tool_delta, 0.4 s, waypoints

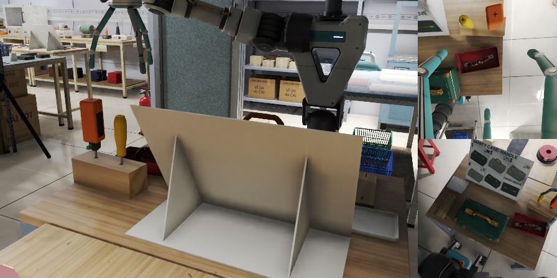R -212 145 1027, 0 100 0, -53 0 84, 175, tips 0 -97 200, 83 48 200, -84 48 200. Camera 1222, 0 32 95, 100 -1 0

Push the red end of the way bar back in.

done
